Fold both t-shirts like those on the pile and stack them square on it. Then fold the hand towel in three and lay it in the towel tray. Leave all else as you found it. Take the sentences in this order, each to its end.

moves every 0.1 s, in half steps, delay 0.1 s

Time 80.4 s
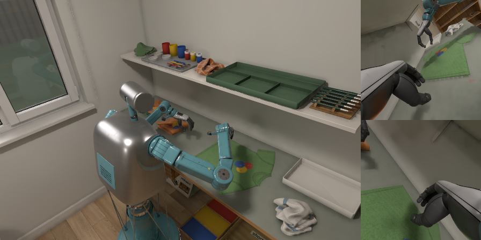C531 R557727554509598519545479587032t515523624i521570625m504571625e533708455 L494733599525596488405527518032t515476625i521430625m504430625e405738618

R498498502 B499473499
B499481500
B500489500
hold
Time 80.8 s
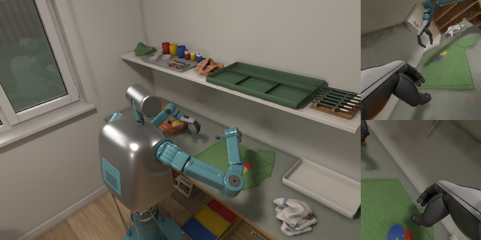C531 R566727544509598519545479587032t515523624i521570625m504571625e541708446 L503733589525596488405527518032t515476625i521430625m504430625e413738609

hold
hold
hold
hold
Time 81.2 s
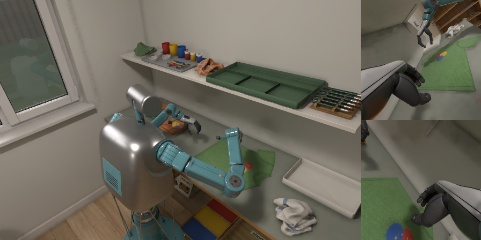C531 R566727544509598519545479587032t515523624i521570625m504571625e542708445 L503733589525596488405527518032t515476625i521430625m504430625e414738608

hold
hold
L496500509500492500500
L492500521500482502500
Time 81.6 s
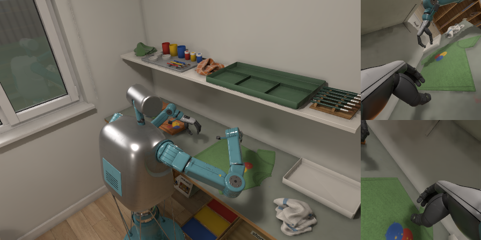C531 R566727544509598519545479587032t515523624i521570625m504571625e542708445 L503733589525596488405527517032t515476625i521430625m504430625e414738608

L485500534502472502500
L484500542502466502500t500501500
L483500544502464502500
L484502542502464502500
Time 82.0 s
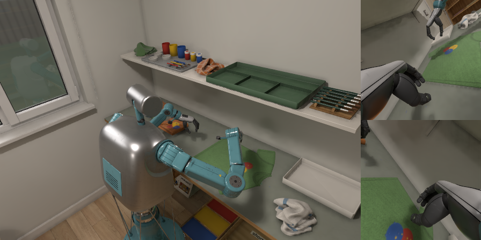C531 R566727544509598519545479587032t515523624i521570625m504571625e542708445 L501733597526596494403526497032t515477625i521430625m504430625e411739609

L484502542502462502500
L484502540501462504500
L484500538501464504500
L485500536502464502500m500499500
